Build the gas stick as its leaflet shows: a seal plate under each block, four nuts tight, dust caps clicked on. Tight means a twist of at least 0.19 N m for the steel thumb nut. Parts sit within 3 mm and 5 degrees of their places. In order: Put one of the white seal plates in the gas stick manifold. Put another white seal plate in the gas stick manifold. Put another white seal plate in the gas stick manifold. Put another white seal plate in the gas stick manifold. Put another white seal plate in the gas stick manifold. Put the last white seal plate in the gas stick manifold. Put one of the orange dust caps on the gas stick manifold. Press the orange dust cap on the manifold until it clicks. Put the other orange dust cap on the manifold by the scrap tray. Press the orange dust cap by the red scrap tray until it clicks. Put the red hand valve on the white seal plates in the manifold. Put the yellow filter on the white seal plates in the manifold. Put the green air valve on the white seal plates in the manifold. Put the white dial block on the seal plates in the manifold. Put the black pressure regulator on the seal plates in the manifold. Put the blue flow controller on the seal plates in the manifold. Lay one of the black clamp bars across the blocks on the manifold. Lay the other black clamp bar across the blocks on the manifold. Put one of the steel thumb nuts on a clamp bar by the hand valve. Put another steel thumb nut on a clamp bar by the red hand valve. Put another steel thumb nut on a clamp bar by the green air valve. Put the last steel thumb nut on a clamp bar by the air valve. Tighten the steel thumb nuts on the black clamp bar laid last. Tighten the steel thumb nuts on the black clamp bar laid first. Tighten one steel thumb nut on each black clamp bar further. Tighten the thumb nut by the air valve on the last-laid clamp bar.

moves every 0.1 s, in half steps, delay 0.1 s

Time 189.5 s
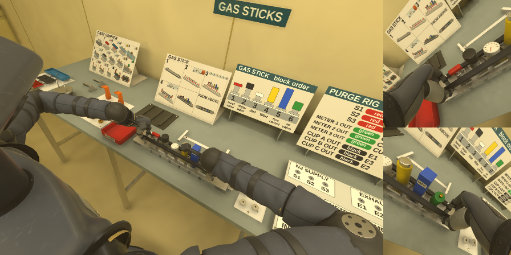C541 R534651356500600499551501586002t516535624i516558625m506545562r490543556l478542551e571579275 L459651401500600500449500414001t515464624i516441625m507455563r490458556l478458551e365603390

R500508500 L500510500
R500518500 L499518498
R500522500 L500522500
R500520500500498500500t502516494i502485494 L500520500t502485495i502514495
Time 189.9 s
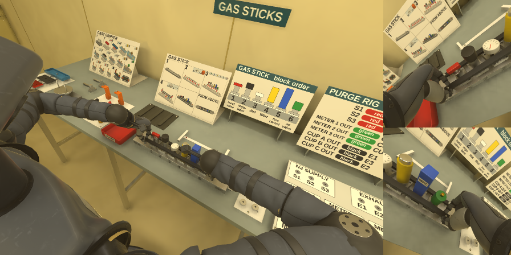C541 R534654356500600499551501586002t516535624i516558625m506545562r490543556l478542551e571580276 L459654401500600500449500414001t515464624i516441625m507455563r490458556l478458551e365605390

R500512500t501505498i501495498 L500512500t501495499i501505499
Rt500499500i500501500 Lt500501500i500499500
Rt500498500i500502500 Lt500502500i500498500
Rt500497500i500503500 Lt500502500i500497500
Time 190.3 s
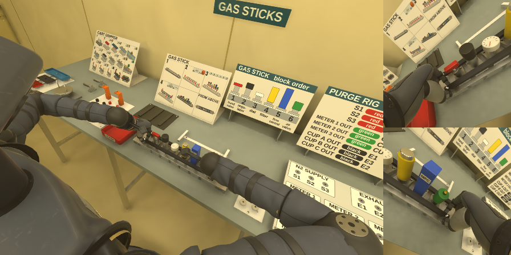C541 R534656356500600499550501586005t516533624i516560625m506545562r490543556l478542551e571581276 L459656401500600500449500414004t515466624i516439625m507455563r490458556l478458551e365606390

Ri500503500
Rt500498500
Rt500498500m500499504r500499504l501498502 Li500502500
R500496498l501497503 L500496500t500503500i499501500m500499503r500502503l500500502
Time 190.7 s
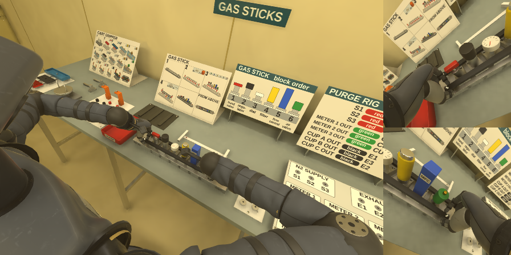C541 R534656357500600499550501586008t515531624i516563625m506545563r490543556l478541551e571581276 L459656401500600500449500414006t515467624i516437625m507455563r490458556l478458551e365606390

R500478498i499500500m500499508r500498507l500499504 L498476500i499500500m500502507r500502506l501502505
R503460497500502500500t500495500i499504500m500500505l500499503e500474492 L490452500m500501505r500502506l500501503
R520458486500508500500t499492500i499508500m500500503r500500504 L458444504i500499500m499501506r500500503l501503504
R538470470500514500500t500493500m500500502r500500502l500500502 L426446509m499500505r500500502l501502503
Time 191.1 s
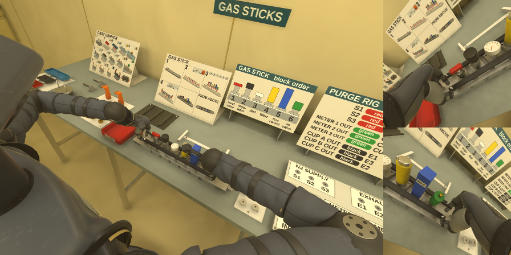C541 R536649355500600500553500585014t515526624i515567625m506544570r490541563l478539556e572577273 L455648401500600500450500414008t515470624i515437625m507456569r490460562l478460555e361601389

R556490454500520500500t500496500i500504500m500500502r500500502l500500502 L407450508m499500505r500500502
R571508445500524500500m500500502 L403450509m500500502
R578518441500528500500m500500502r500500502l501500502e504512425 L403452509m500500502r500500502l500500501
R578520443500528500500m500500502e501508428 L405452512m500500501r500500502l500500501
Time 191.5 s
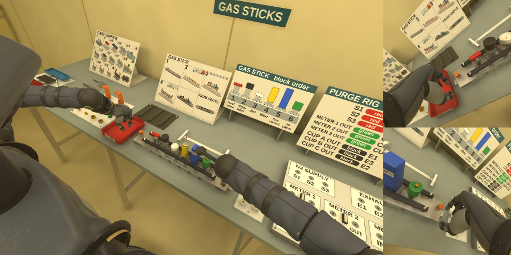C541 R551650344499600500567501574020t515522624i515571625m506544572r490541565l478539558e573579257 L434637403500600500450500414008t515470624i515436625m506457573r490460564l479462558e340592377

R568524449500524498500l501500502 L405452512
R556530456500520498500r500499500l500500501 L403454511l500499501
R535536474500512500500m500500501 L403456509498500500500r500500501e434472410
R515534491 L409456511e447480413
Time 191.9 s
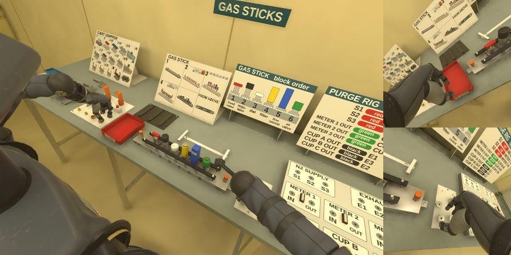C541 R563656335500600500577500564020t515522624i515571625m507544574r490540566l479539559e573583247 L413627406500600500449500414008t515470624i515436625m506457574r490460566l478461559e324583358

R502522499498502500500 L427464511e463490433
L449474508e478488454
L474488504e487494476
L492498500500500500500
